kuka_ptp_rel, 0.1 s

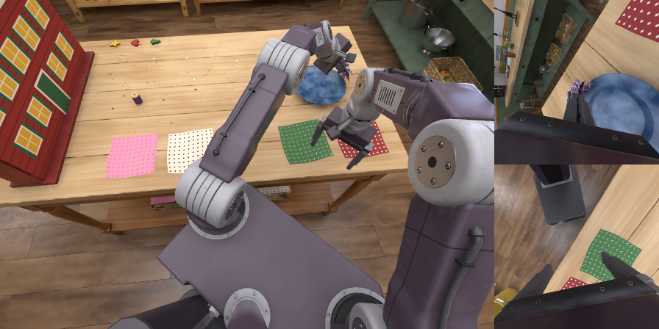R joints -36 36 89 0 55 36, 403 59 108, 0 0 -100, 0 100 0, 110. L joints 9 65 51 39 28 37, 747 220 100, 68 -19 -71, -68 19 -70, 4. Torso joints 607. Camera -9 41 698, 34 28 -90, 64 -77 0

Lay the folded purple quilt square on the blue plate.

R: PTP_REL {A1 0.01, A2 -0.04, A3 0.07, A4 0.00, A5 -0.04, A6 -0.01}
L: PTP_REL {A1 0.16, A2 -0.33, A3 1.71, A4 1.92, A5 -0.95, A6 -2.25}
L: GRIP(6.3)
